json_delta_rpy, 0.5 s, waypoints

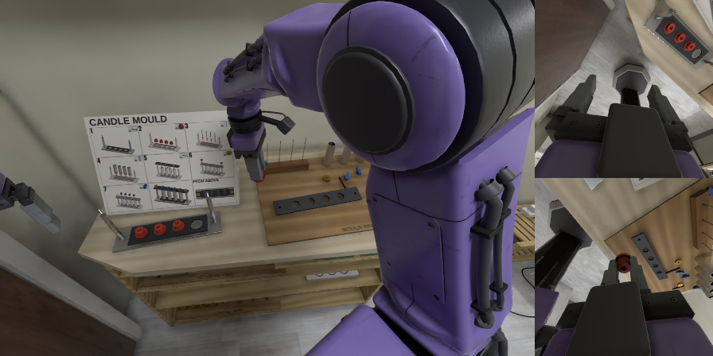R 471 -256 1063, -10 -11 -99, 70 -71 0, 24. L 511 186 1106, 0 0 -100, 0 -100 0, 94. Base. Head -34 43. Camera 118 -46 1426, 60 -41 -69, -56 -83 0

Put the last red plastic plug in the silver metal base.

{"right": {"position": {"x": 70.8, "y": 125.9, "z": -11.7}, "rotation": {"roll": -1.0, "pitch": 1.3, "yaw": 18.1}, "grip": 0.00}, "left": {"position": {"x": 0.1, "y": -0.3, "z": 0.0}}}
